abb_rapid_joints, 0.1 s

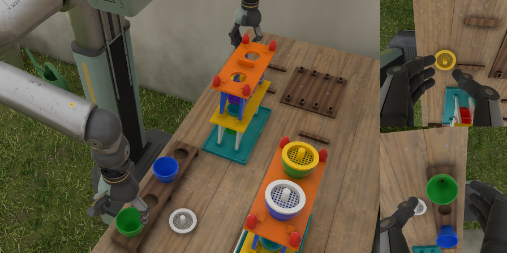R joints 105 97 -127 112 -70 -10 -76, 309 -524 129, -1 -1 -100, -100 0 1, 88, tips 0 -54 145, 23 52 147, 0 52 147, -23 52 147. L joints 97 56 -125 135 -66 -17 -16, 329 256 146, -1 0 -100, 100 0 -1, 29, tips 0 24 145, 23 -22 147, 0 -22 147, -23 -22 146. Torso joints 771. Base. Camera 679 -890 943, -31 62 -72, 90 44 -1
T_ROB_R: MoveAbsJ [104.6,97.3,-127.4,112.1,-69.8,-10.4,-76.3], vmax, fine, tool0;
T_ROB_R: g_MoveTo 88.1;
T_ROB_R: Set_thumb [0.0,-54.0,145.0];
T_ROB_R: Set_index [23.0,51.8,146.9];
T_ROB_R: Set_middle [0.0,51.8,146.8];
T_ROB_R: Set_ring [-23.0,51.9,146.7];
T_ROB_L: MoveAbsJ [96.8,55.8,-125.2,134.8,-65.9,-17.0,-16.0], vmax, fine, tool0;
T_ROB_L: g_MoveTo 28.8;
T_ROB_L: Set_thumb [0.0,24.0,144.9];
T_ROB_L: Set_index [23.0,-22.3,146.9];
T_ROB_L: Set_middle [0.0,-22.5,146.5];
T_ROB_L: Set_ring [-23.0,-21.8,146.5];
Set_torso [771.3];
Set_base [0.0,0.0,0.0];

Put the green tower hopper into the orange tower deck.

T_ROB_R: MoveAbsJ [104.1,97.1,-127.8,111.8,-68.7,-10.7,-76.4], vmax, fine, tool0;
T_ROB_R: g_MoveTo 88.4;
T_ROB_R: Set_thumb [0.0,-54.0,145.2];
T_ROB_R: Set_index [23.0,52.2,146.9];
T_ROB_R: Set_middle [0.0,51.5,146.6];
T_ROB_R: Set_ring [-23.0,52.2,146.7];
T_ROB_L: MoveAbsJ [96.8,55.8,-125.2,134.9,-65.9,-17.1,-15.9], vmax, fine, tool0;
T_ROB_L: g_MoveTo 28.7;
T_ROB_L: Set_thumb [0.0,23.9,144.9];
T_ROB_L: Set_index [23.0,-22.4,146.9];
T_ROB_L: Set_middle [0.0,-22.4,146.6];
T_ROB_L: Set_ring [-23.0,-21.5,146.5];
Set_base [0.0,-0.1,0.0];
